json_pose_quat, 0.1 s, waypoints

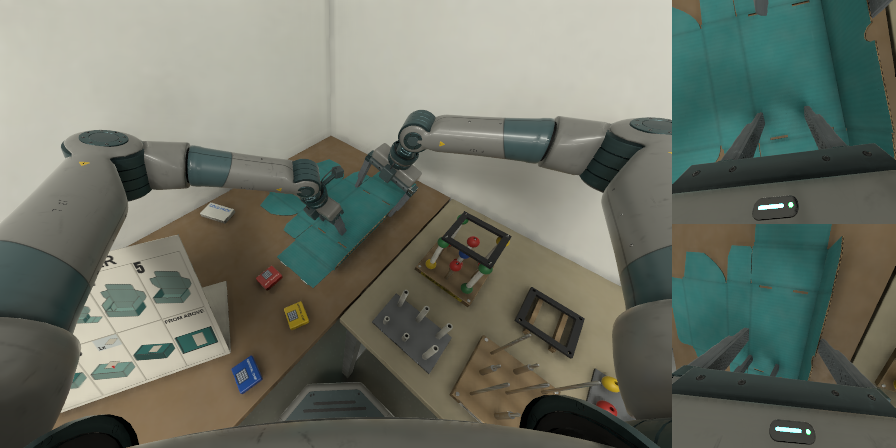R 675 -146 94, 20 21 -96, -66 -70 -29, 128. L 636 -11 18, 25 -25 -94, -72 -70 0, 74. Base. Head -2 50. Camera 131 -4 621, 64 -2 -77, -4 -100 0
{"right": {"position": [0.675, -0.146, 0.094], "rotation": [0.138, -0.919, 0.365, -0.054], "gripper": 0.128}, "left": {"position": [0.636, -0.011, 0.018], "rotation": [0.069, 0.907, -0.382, 0.166], "gripper": 0.074}, "base": [0.000, 0.000, 0.000], "head": [-0.036, 0.872]}

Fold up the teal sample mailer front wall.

{"right": {"position": [0.691, -0.131, 0.093], "rotation": [0.144, -0.917, 0.368, -0.058]}, "left": {"position": [0.633, -0.011, 0.007], "rotation": [0.070, 0.905, -0.388, 0.159], "gripper": 0.075}, "head": [-0.034, 0.865]}
